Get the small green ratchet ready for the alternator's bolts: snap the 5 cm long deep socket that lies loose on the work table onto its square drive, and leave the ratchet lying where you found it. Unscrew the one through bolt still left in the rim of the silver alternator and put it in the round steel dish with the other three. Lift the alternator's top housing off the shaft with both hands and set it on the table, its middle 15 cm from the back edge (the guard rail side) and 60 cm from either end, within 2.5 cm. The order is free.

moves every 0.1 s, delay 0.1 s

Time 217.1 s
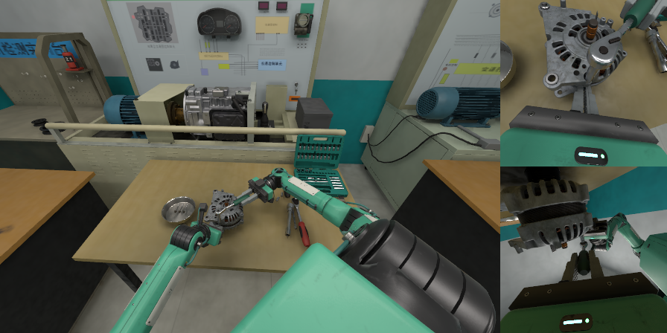C538 R486643379424505435565501424021e580625338 L469667363529571564591500459003e421640240

R510499483500522500500e560486476
R515500477500528500500e573476470
R511500478500526500500e561473473
R506500479500526499500e549481467 L499499499
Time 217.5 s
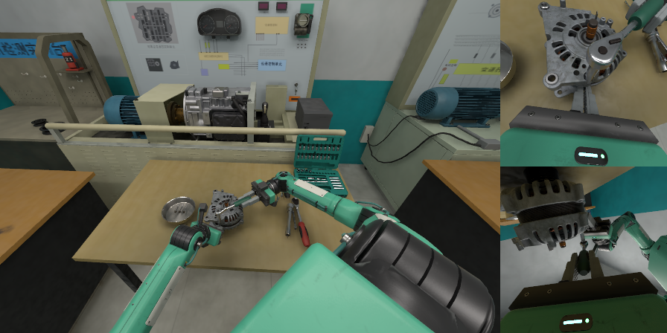C538 R488643376412505452548501412021e596619332 L469668363529571564591500459003e420640241

R505500478500527500500e542489460
R504500475500528500500
R501500473500530499500 L500499499
R499500473500531499500
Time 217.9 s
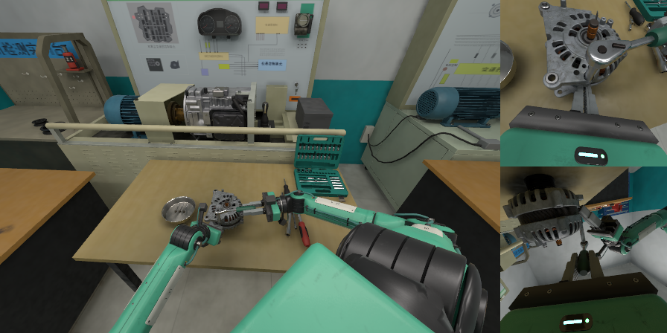C538 R491642367400504492508500400021e615613314 L469667363529571564591500459003e420640241

R496500473500531500500
R493499475500532500500
R490499476500532499500
R490499480500527499500
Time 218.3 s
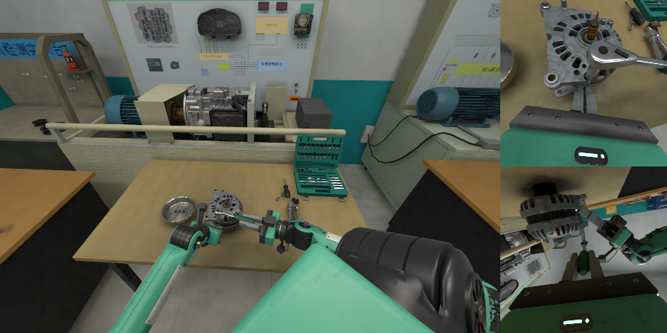C538 R490642356408505540460500408021e617625284 L468667364529571565591500459003e420640241

R495499489500515500500
R499499496
hold
hold
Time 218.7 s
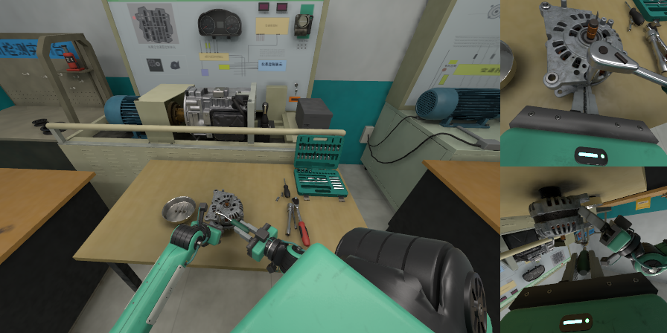C538 R488642352421506561439500421021e608635266 L469667364529571565591500459003e421640242

hold
R505499508500488500500
R511499517500474500500
R512499523500468500500e532455582
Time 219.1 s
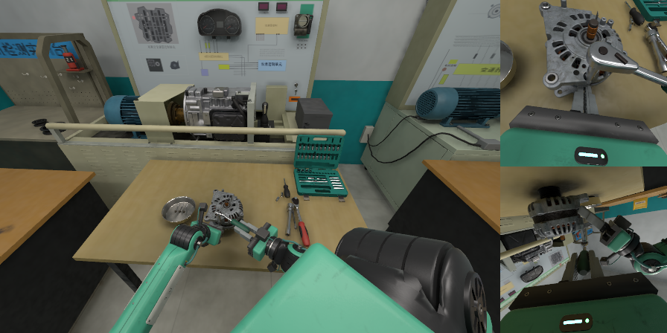C538 R488643353417505556444500417021e611632271 L469667364529571565591500459003e421640242

R508499523500468500500e513463575
R503498523500468499500e500469574
R501498523500469499500
R499498522500470500500e475489561
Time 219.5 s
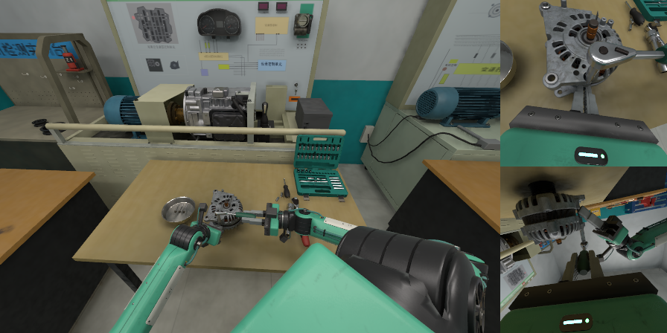C538 R491643363400505509491500400021e618616305 L469668363529571565591500459003e420640241

R497498521500471500500e463507548
R494498519500471499500e452522538
R491498517500472499500e441529534
R489498516499472500500e431528533
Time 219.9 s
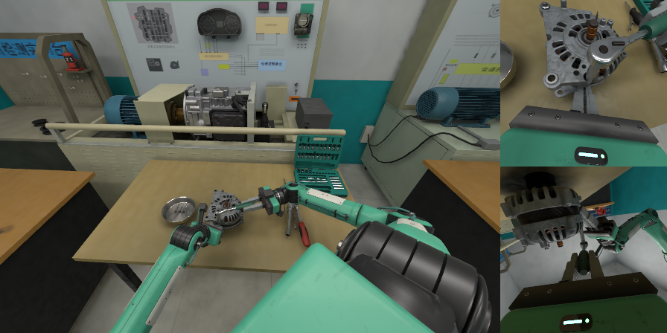C538 R490643373407505464536500407021e603617327 L469667363529571565591500459003e420640241

R486499514499471500500e423520536
R488498509500478500500e439508529
R498498496500499500500e499498502
R510499483500519501500e549497473
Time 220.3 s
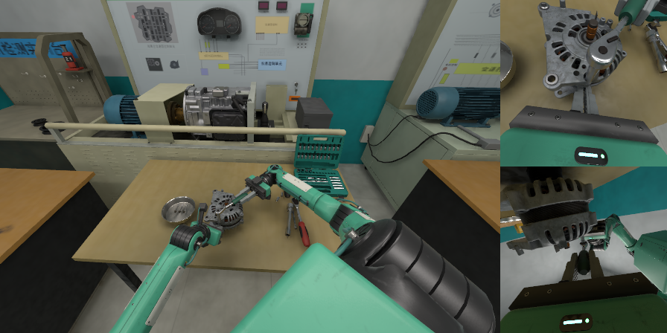C538 R485643380428506431569500428021e575625340 L469667363529571564591499459003e421640240

R515500477500527501500e563499456 L502499498
R512500476500527500500e556498452 L501499498
R508499476500528499500e551494451
R506499475500529499500e544495447
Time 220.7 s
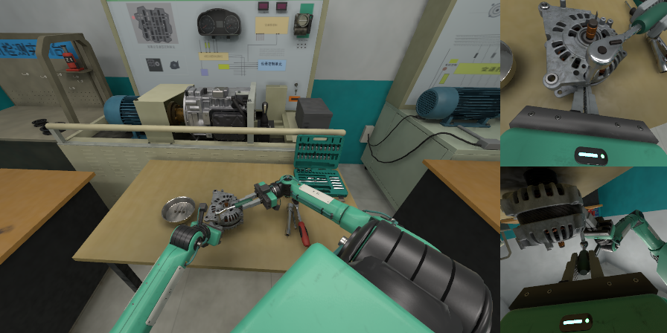C538 R489643374408505461539500408021e598624324 L469667363529571564591500459003e420640241

R504500473500530500500
R501500472500531500500 L500499499
R498499472500531499500
R495499473500531499500
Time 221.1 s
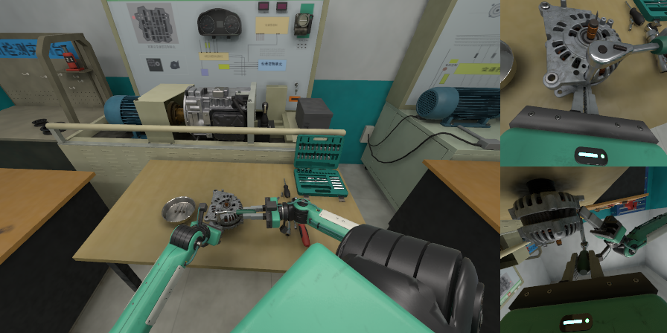C538 R491643364400505507493500400021e614624298 L469667363529571564591500459003e420640241

R492499474501532500500
R490499475501532500500
R494498487500517500500
R504498505499491501500
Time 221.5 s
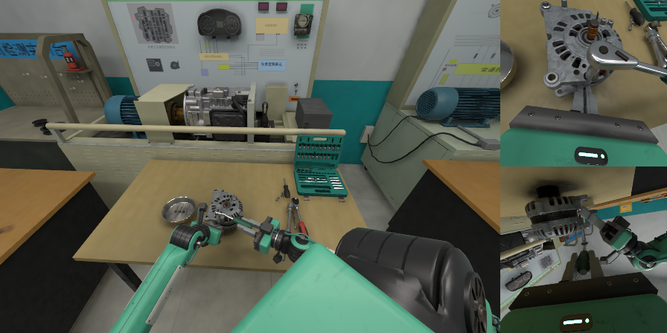C538 R489643353416505553447501416021e613630274 L469667364529571565591500459003e420640242

R510499519500472501500
R511499524500467500500e507484553
R507498524500468499500
R502498523500469499500
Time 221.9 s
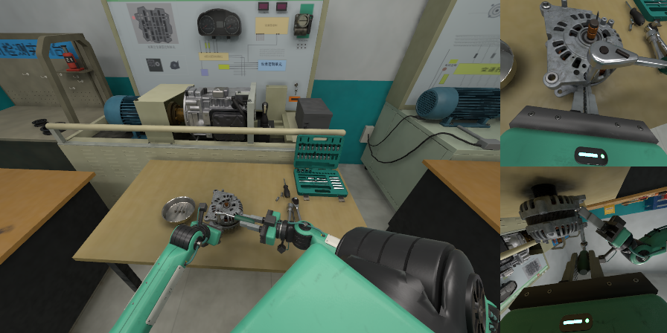C538 R491643359403504526474500403021e615627286 L468668363529571564591500459003e420640241

R499498523500469500500e480492567
R497498522500469500500e468499563
R494498521500470499500e460502559
R491498518500471499500e451505553
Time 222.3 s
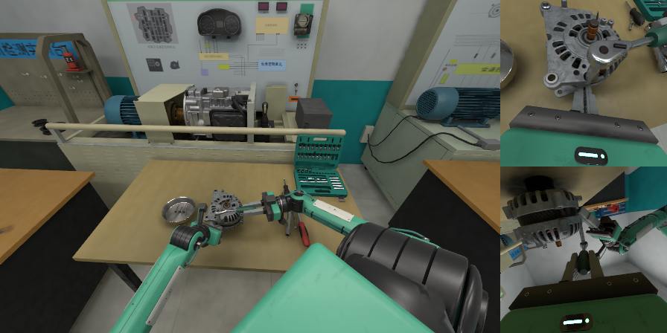C538 R491643370403504478522500403021e607624314 L469668363529571565591500459003e420640241

R489498516500472500500e444504549
R487499514500473500500e437502546
R486498512500474500500e431503539
R494499500500491500500e474503512
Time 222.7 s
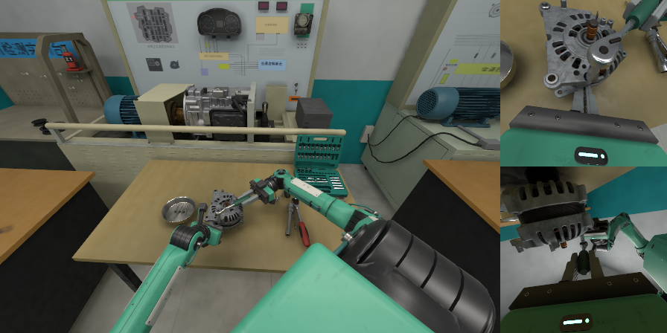C538 R487643379421505439561500421021e583625336 L469667363529571565591500459003e420640240

R505499487500513500500e531504478
R513500478500526500500
R513500476500527500500
R509501476499527500500
